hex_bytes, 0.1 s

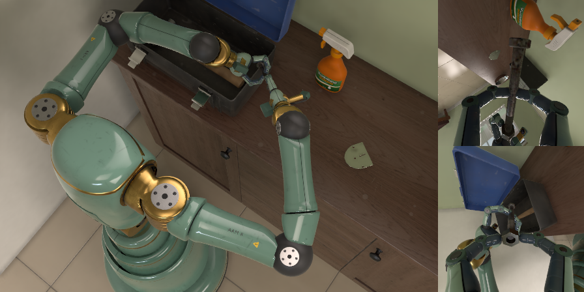R 46 1056 548, -23 52 82, 25 85 -47, 18, tips 0 -16 85, 0 13 85. L 43 1090 591, 81 58 -12, 53 -62 57, 3, tips 0 9 84, 0 -5 84. Camera 1337, -6 93 36, 100 6 0

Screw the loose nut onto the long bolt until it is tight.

800800800800800800AB98008217FF800800800800800800800800800FFF800800800800800800
